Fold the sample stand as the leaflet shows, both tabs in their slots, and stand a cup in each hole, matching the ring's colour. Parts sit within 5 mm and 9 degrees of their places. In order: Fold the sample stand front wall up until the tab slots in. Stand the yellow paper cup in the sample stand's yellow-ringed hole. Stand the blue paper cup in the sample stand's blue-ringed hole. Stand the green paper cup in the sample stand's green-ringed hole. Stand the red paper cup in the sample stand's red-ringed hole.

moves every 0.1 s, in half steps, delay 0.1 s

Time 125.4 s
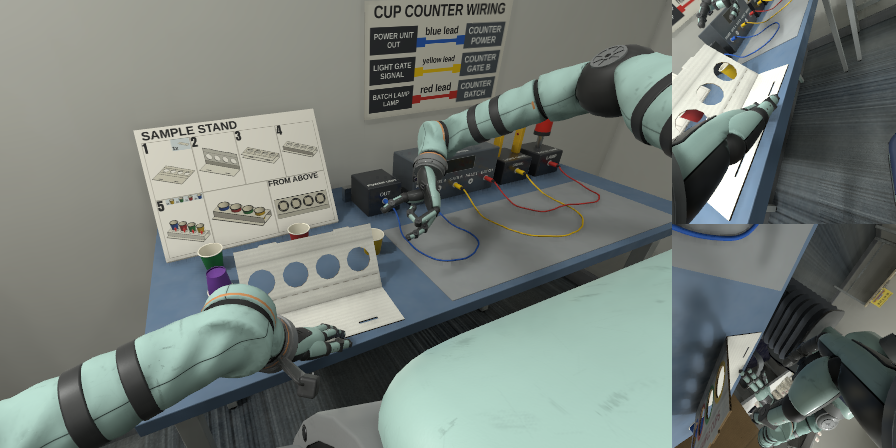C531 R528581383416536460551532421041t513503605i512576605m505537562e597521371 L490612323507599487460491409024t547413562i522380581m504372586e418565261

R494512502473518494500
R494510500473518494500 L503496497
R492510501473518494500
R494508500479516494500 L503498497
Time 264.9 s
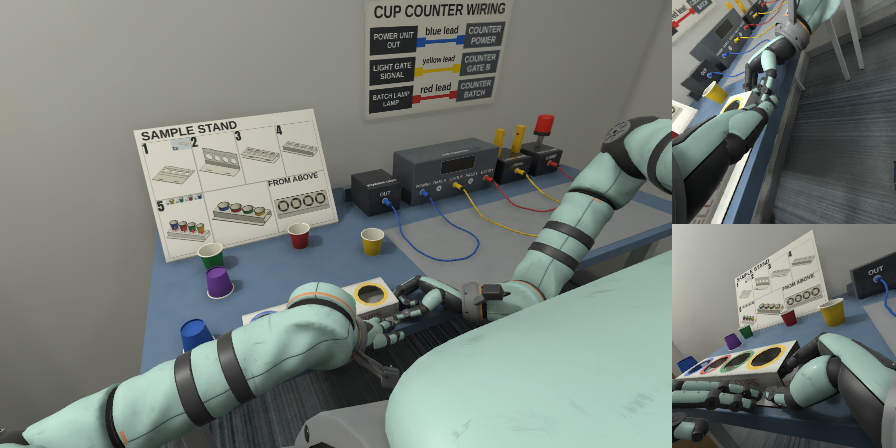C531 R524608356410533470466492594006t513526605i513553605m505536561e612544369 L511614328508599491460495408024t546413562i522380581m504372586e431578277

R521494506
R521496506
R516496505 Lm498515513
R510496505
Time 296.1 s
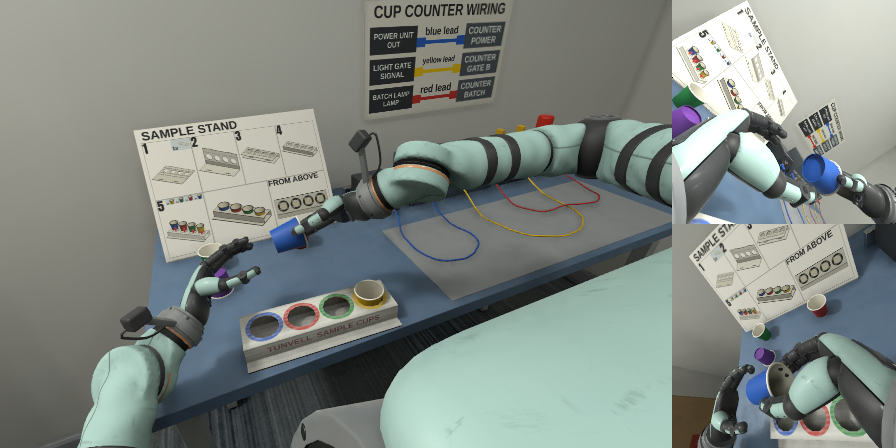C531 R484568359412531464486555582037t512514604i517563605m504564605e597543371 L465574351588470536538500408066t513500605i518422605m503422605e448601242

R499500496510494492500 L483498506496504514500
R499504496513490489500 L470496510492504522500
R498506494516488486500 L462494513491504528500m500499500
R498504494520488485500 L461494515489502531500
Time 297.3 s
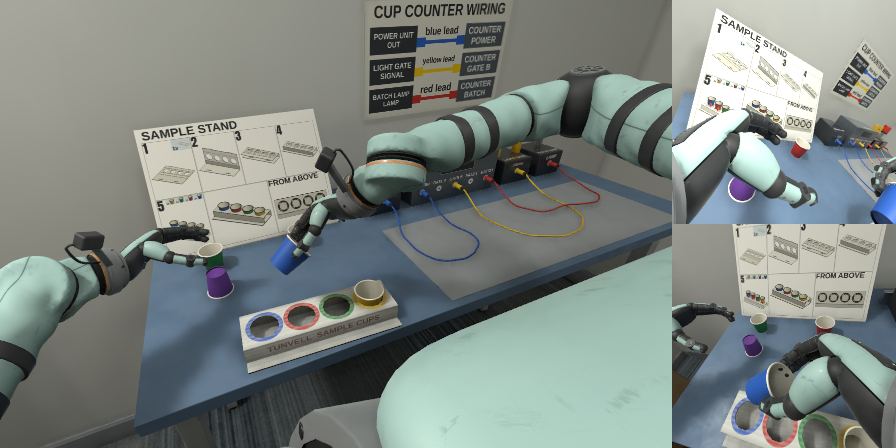C531 R483574356438569463475527593037t512514604i517563605m504564605e587527371 L442576361590533528530500405068t513501605i518421605m503421605e422574253

R500506494520486483500 L489502529492504532500
R500506494518486483500 L491504530492504532500
R497506491518486485500 L492504532492502532500
R492508488520488485500 L492504532492502532500
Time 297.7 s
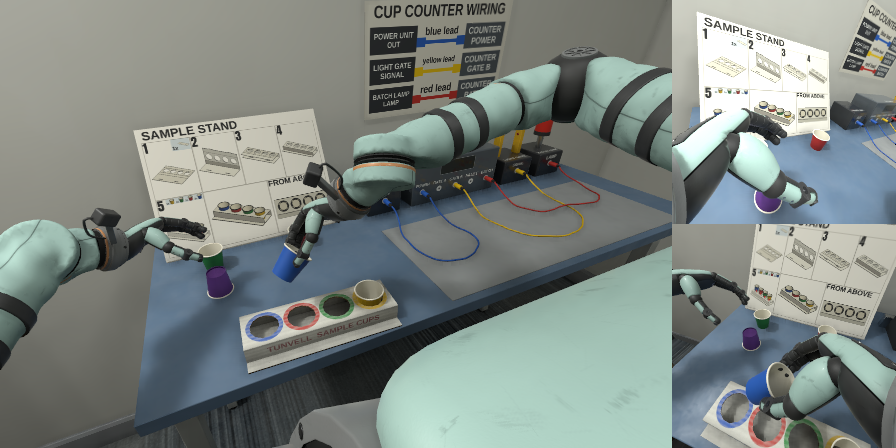C531 R482576355449580467468519593037t512514604i517563605m504564605e581521369 L439578367582552523526500404068t513501605i518421605m503421605e419567262

R484508484520488485500 L492504532493504534500
R482510483520486485500 L493504530493504534500
R483512482520486485500 L493504530492502532500
R486512484518486485500 L493504530492502532500
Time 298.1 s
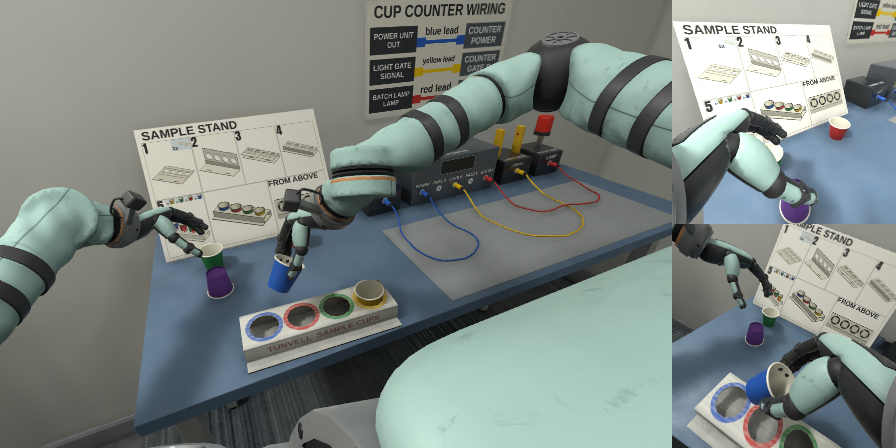C531 R478579352464590476459508591037t512514604i517563605m504564605e572517366 L436581375565574516523501403068t513501605i518421605m503421605e419561271

R486510484518486485500 L493506530492504532500
R483510482520488485500 L494506532492504532500
R483510480520488485500 L494506532493504534500
R483512482520486485500 L494506532493504534500
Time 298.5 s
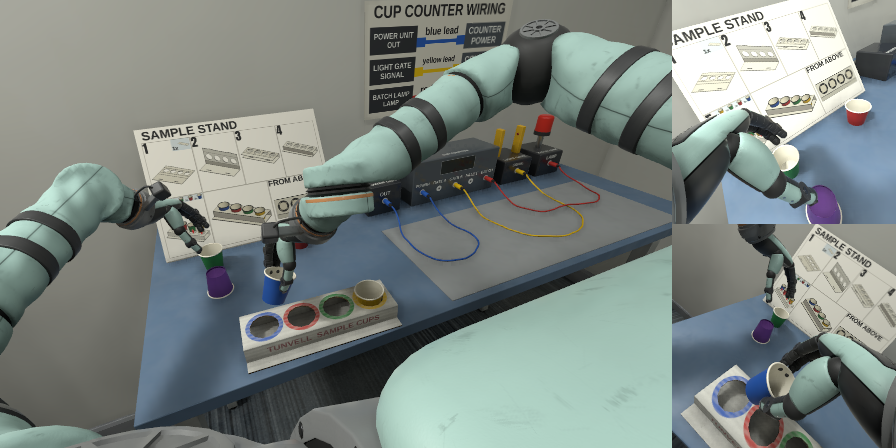C531 R475583349477597487451500587037t512514604i517563605m504564605e562513361 L434584382546588509520500402068t513501605i518421605m503421605e421556280

R484512484520486485500 L496506531492504532500
R486512484518486485500 L499510528494504534500
R485512482518488485500 L501516523496504533500
R483512482520488485500t501504500 L501520521496504533500
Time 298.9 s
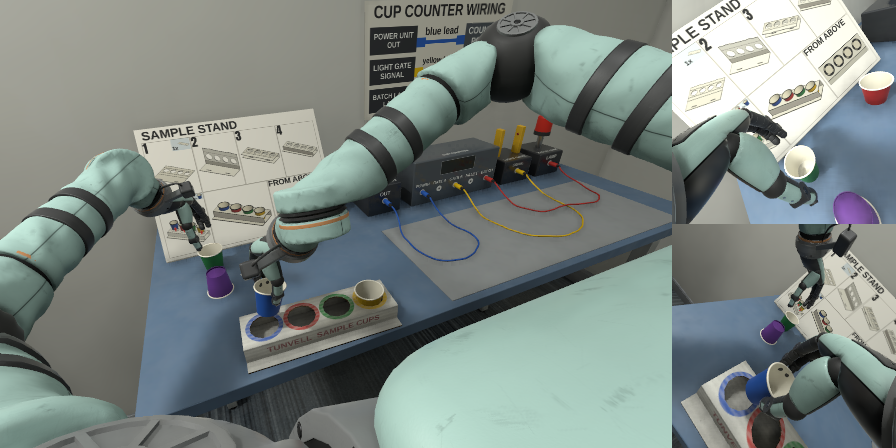C531 R471586346490600500441494581037t512514604i517563605m504564605e552511354 L431588389523597503517499401068t513501605i518421605m503421605e425553289

R482512485520486485500 L503520520496504531500
R485508488515488489500 L503516516496504527500
R492504490510492492500 L504510511496504520500
R498500494505496496500 L504502507
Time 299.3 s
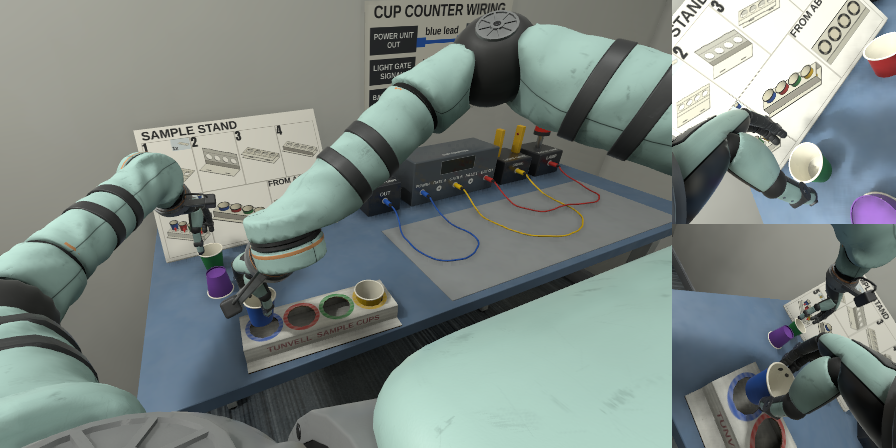C531 R467589343499599511434491575037t513514605i517563605m504564605e543510347 L430593392504600500514499401068t513501605i518421605m503421605e429552295

R501498497502500499500
hold
hold
hold
hold
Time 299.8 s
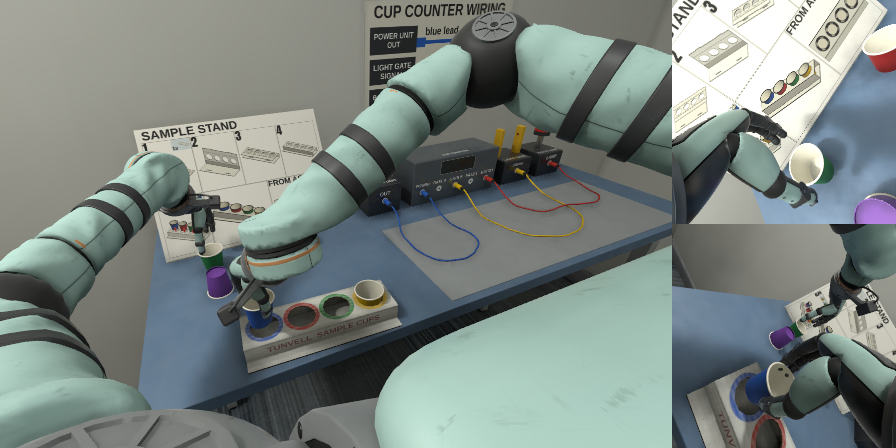C531 R467589343501599514433491574037t513514605i517563605m504564605e542510345 L430593393500600499513499401068t513501605i518421605m503421605e430552297

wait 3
R502500499 L504498499
R502504499 L504500499i500501500
R504508499 L504504499t500499500m500501500
R503512497 L506508498t500498500i500501500
R501512497 L506508498t500496500i500503500m500502500
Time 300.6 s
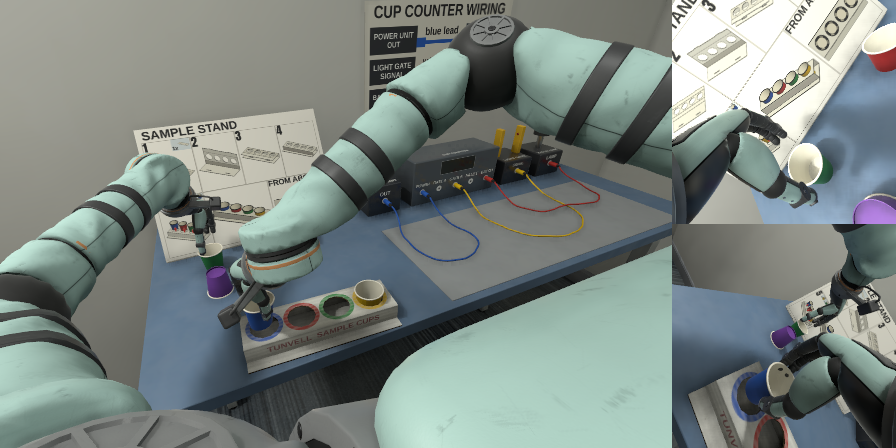C531 R467591343501599514433491574037t513514605i517563605m504564605e541511345 L431594394500600499513499401067t513501605i518421605m503421605e430553297

R502512499 L504508499t500499500i500501500
R504512499 L504508499t500498500i500503500m500502500
R504512499 L504508499t499500500i500501500m500501500
R504512499 L504506499t500499500
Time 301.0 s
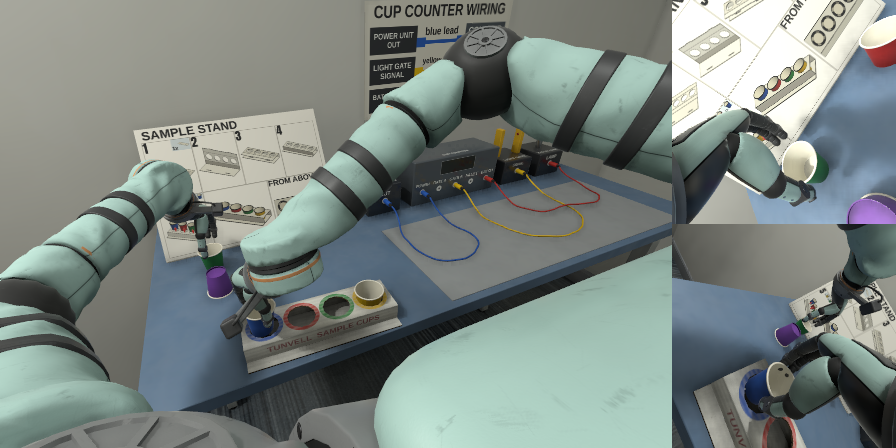C531 R467594342501599514433491574037t513514605i517563605m504564605e540514345 L431597394500600499513499401063t513498605i518423605m503423605e430554297

R504512499 L502506499t500501500
R502512499 L502508499t500499500m500501500
R503512501 L504508499t500501500
R504508499 L503506497t500496500i500503500m500502500
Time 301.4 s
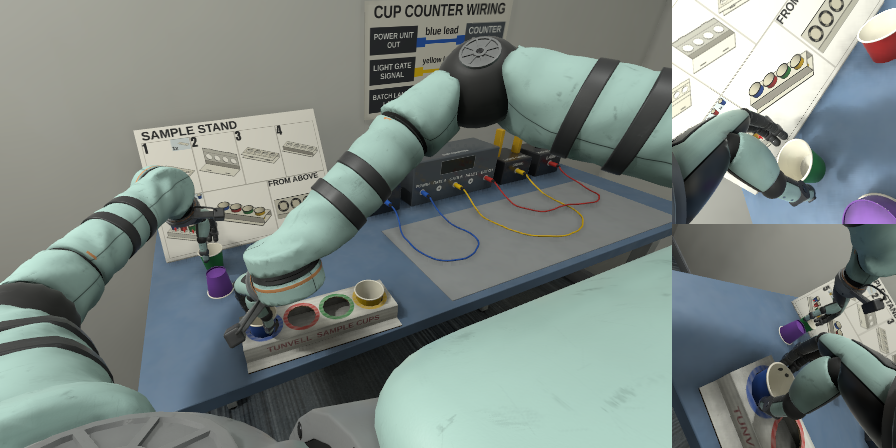C531 R467598342501599514433491574037t513514605i517563605m504564605e540516345 L431600394500600499513499401062t513498605i518424605m503423605e431555297

R504504499 L503502497t500499500i500501500m500501500
Li500499500
Li500499500
Li500499500
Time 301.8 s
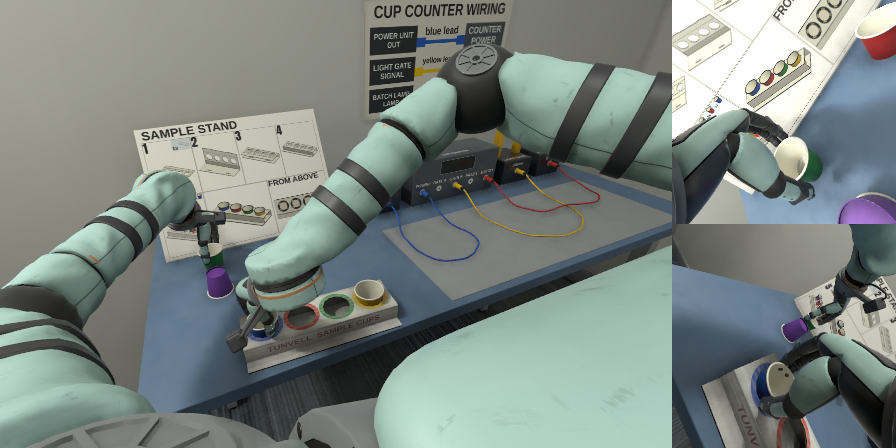C531 R467600343501599514433491574037t513514605i517563605m504564605e539517345 L431601394500600499513499401059t513497605i518424605m504425605e431556297

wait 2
Rt500502500i500499500m500499500 L502498499
Rt501500500i500499500m500499500 L502500499t500498500i500503500m500503500
Rt500499500i500501500m500501500 Lt500496500i500505500m500505500
Rt500498500i500502500m500502500 Li500506500m500505500
Rt500498500i500503500m500503500 Lt500496500i500505500m500505500
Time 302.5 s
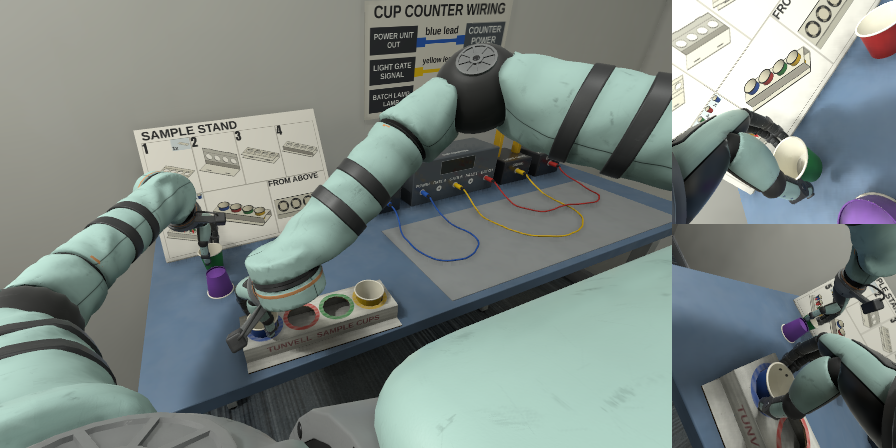C531 R467600343501599514433491574039t513513605i518564605m503565605e539517345 L431602394500600499513499401054t513494605i517428605m504428605e431556297

Rt500497500i500503500m500503500 Lt500496500i500505500m500505500
Rt500491500i500508500m500508500 Lt500496500i500505500m500505500
Rt500484499i500513500m500513500 Lt500496500i500505500m500505500
Rt500483499 Lt500496500i500505500m500505500
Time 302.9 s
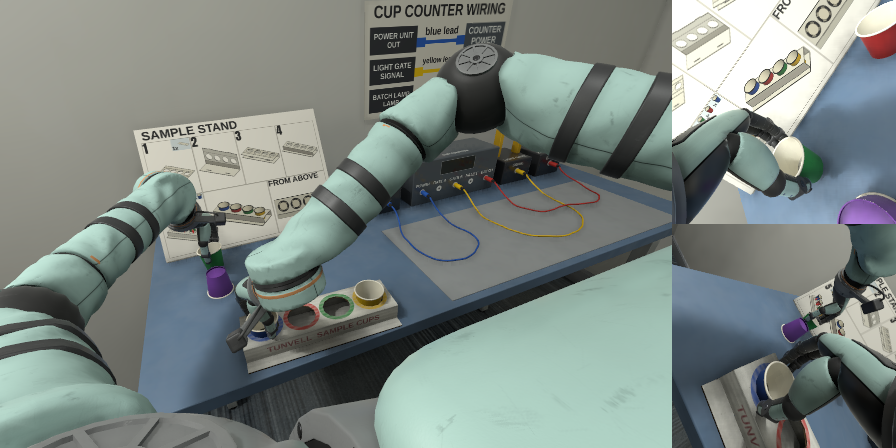C531 R467600343501599514433491574050t513508605i518570605m503571606e539517345 L431602394500600499513499401044t513490605i517434605m504434605e431556297

Lt500501500i501500500m500499500
Rt500498500 Lt500497500i500501500m500499500
Rt500503501
R503490497t500504501 Lm500501500
